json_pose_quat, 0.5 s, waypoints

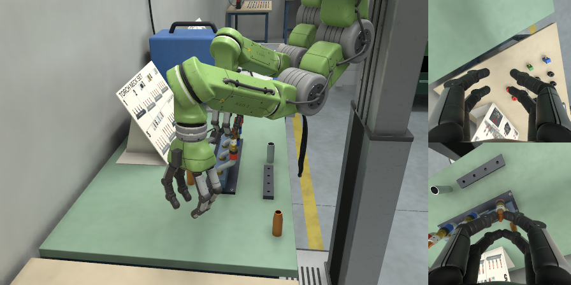R 332 102 187, 0 0 -100, 41 91 0, 6, tips 18 -9 146, 18 13 146, -18 10 144, -18 0 143. L 370 486 201, 4 7 -100, -86 50 0, 34, tips 18 25 147, 18 -25 146, -18 -25 146, -18 25 146. Base. Camera 230 1089 652, 13 -88 -45, -99 -13 -3
{"right": {"position": [0.332, 0.102, 0.187], "rotation": [0.001, -0.210, -0.978, 0.000], "gripper": 0.006, "thumb": [0.018, -0.009, 0.146], "index": [0.018, 0.013, 0.146], "middle": [-0.018, 0.010, 0.144], "ring": [-0.018, 0.000, 0.143]}, "left": {"position": [0.370, 0.486, 0.201], "rotation": [0.036, -0.498, 0.866, 0.019], "gripper": 0.034, "thumb": [0.018, 0.025, 0.147], "index": [0.018, -0.025, 0.146], "middle": [-0.018, -0.025, 0.146], "ring": [-0.018, 0.025, 0.146]}, "base": [0.000, 0.000, 0.000]}

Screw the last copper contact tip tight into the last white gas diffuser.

{"right": {"position": [0.326, 0.095, 0.186], "rotation": [0.002, -0.430, -0.903, 0.001], "gripper": 0.000, "thumb": [0.018, 0.006, 0.139], "index": [0.016, -0.011, 0.135], "middle": [-0.018, -0.006, 0.136], "ring": [-0.018, 0.015, 0.134]}, "left": {"rotation": [0.036, -0.497, 0.867, 0.019], "thumb": [0.018, 0.025, 0.146], "middle": [-0.018, -0.024, 0.146], "ring": [-0.018, 0.024, 0.146]}}
